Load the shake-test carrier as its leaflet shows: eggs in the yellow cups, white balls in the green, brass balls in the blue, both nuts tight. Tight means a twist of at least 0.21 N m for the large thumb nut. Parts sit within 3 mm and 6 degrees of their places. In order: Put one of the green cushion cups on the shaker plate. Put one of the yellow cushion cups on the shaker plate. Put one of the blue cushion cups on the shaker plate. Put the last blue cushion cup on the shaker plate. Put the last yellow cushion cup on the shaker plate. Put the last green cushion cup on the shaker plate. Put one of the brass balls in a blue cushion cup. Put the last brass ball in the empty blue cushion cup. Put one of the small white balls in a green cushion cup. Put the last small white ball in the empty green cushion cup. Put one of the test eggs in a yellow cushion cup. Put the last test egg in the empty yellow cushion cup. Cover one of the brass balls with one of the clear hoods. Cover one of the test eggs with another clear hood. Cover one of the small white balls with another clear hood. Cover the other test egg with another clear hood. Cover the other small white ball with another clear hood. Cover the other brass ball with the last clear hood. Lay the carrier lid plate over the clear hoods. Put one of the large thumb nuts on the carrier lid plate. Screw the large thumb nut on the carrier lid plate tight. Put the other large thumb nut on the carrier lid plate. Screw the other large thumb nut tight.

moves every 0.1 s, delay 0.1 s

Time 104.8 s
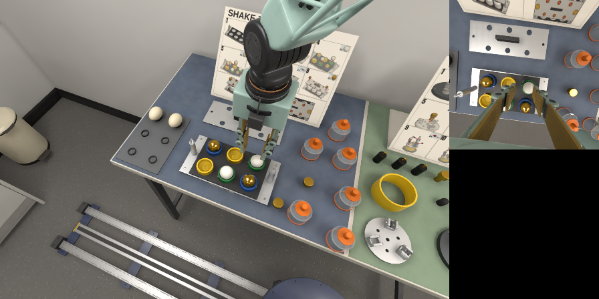C559 R517641343501600501592500462051e549464275

R463497525509500496500
R463499526512500496500
R463499524515500496500
R462500522516500495500
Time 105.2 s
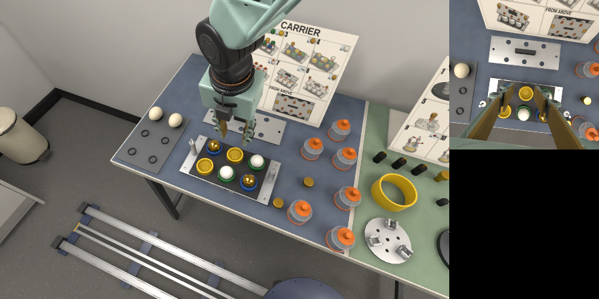C559 R500640355509598518592499461058e538468276

R460501516516499495500
R458502512517499494500
R457502508517499495500
R456503506517499495500
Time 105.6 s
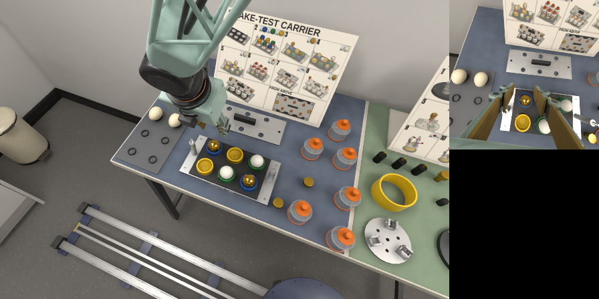C559 R483641360517591539592499462058e523472273

R456503505517500495500
R454503504516500495500
R455503504513499496500
R455504505511499496500
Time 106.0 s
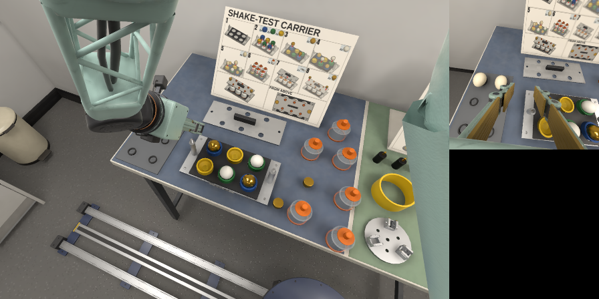C559 R466642362523581553592499461058e504481271

R459507506508499498500
R462510508
R476514512
R487519515
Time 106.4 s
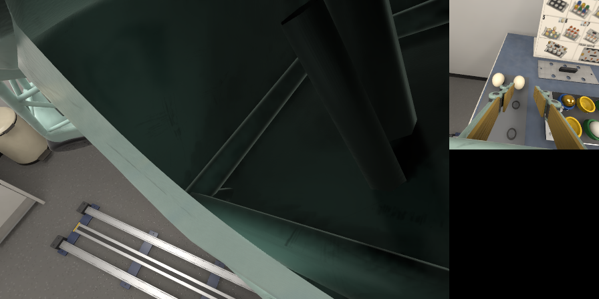C559 R451646365526577558592499461058e492490272

R498520516
R503517513
R504513509
R503509507
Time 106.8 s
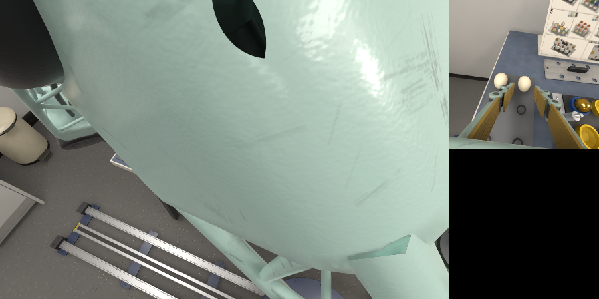C559 R451653371525577559592499461058e489495278

R502504504
hold
hold
hold
